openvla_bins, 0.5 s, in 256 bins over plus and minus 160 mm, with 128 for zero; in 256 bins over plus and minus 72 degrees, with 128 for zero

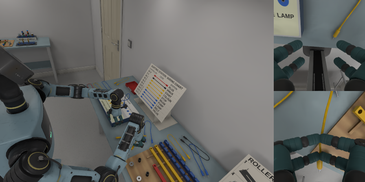R -10 330 888, -4 80 59, 91 27 -30, 0, tips 19 -4 109, 19 6 109, -19 6 108, -19 -6 108. L -155 218 986, -15 87 48, 59 47 -66, 57, tips 19 37 119, 19 -36 119, -19 -36 119, -19 36 119. Base. Camera 862, 9 -81 -58

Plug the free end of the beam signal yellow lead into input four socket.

148 155 126 128 117 125 0 128 128 128 128 127 126 128 127 127 128 129 127 164 143 115 137 127 123 130 128 128 128 128 128 128 128 128 128 128 128 128 128 128 128
